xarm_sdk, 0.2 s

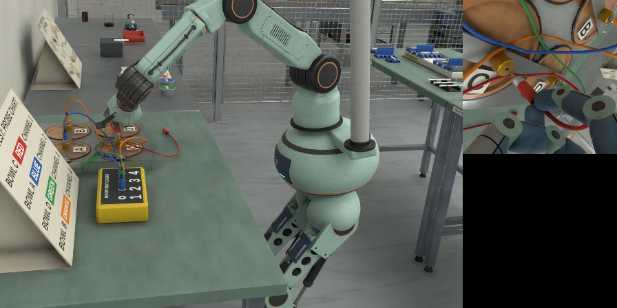R 567 10 120, 12 -75 -65, 13 -64 76, 13, tips 0 29 101, 8 -1 142, -7 -2 141. Base. Camera 641 1574 689, -24 -89 -39, -97 24 5
arm.set_servo_cartesian([567.1, 10.2, 119.6, 130.7, 0.9, 10.2])
arm.set_gripper_position(78)
arm.move_thumb(0.0, 28.6, 101.1)
arm.move_index(7.9, -1.1, 141.5)
arm.move_middle(-6.7, -1.9, 140.9)
base.move(0.0, 0.0, 0.0)

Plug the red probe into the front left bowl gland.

arm.set_servo_cartesian([567.1, 10.2, 115.4, 130.7, 0.8, 10.2])
arm.set_gripper_position(94)
arm.move_thumb(0.0, 28.5, 101.6)
arm.move_index(-8.8, -2.4, 131.5)
arm.move_middle(9.2, -3.0, 131.8)
base.move(-0.1, 0.2, 0.0)
